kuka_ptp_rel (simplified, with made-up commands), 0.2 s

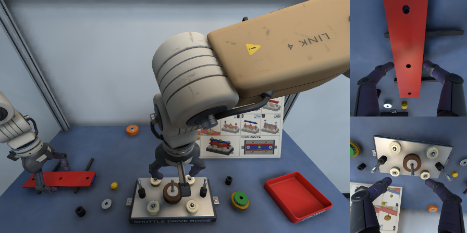R joints 129 -8 -103 101 -68 21 105, 344 -3 152, 20 2 -98, -9 100 0, 67, tips 0 -42 145, 0 42 146. L joints 113 51 -126 91 -66 17 -50, 412 396 29, 1 -11 -99, 100 2 0, 59, tips 0 38 146, 0 -38 147. Torso joints 471. Base. Camera 111 2 507, 81 -1 -59, -1 -100 0

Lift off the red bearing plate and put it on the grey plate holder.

R: PTP_REL {A1 -5.24, A2 -2.63, A3 -2.94, A4 -0.63, A5 1.86, A6 -5.64, A7 1.89}
R: GRIP(68.0)
L: PTP_REL {A1 0.09, A2 0.03, A3 0.01, A4 0.09, A5 -0.08, A6 0.00, A7 0.05}
L: GRIP(68.8)
L: SET_index({index_x 0.0, index_y 1.2, index_z 0.0})
